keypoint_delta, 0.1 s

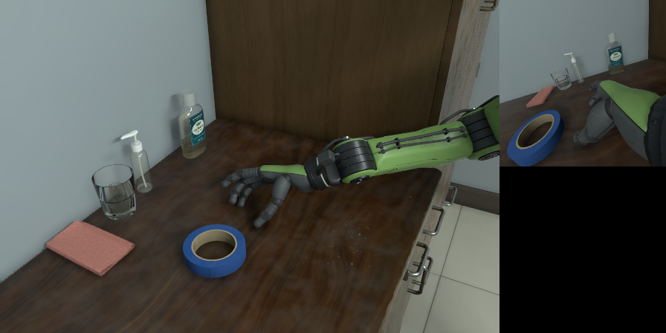R -24 569 716, -64 61 -46, -64 -9 76, 84, tips 10 17 126, 21 130 107, 3 102 123, -15 93 119. Camera 596, -2 55 84, 100 4 0

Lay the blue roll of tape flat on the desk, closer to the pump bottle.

R500500500503501498497500505t501500500i500500500m500500500r500497500
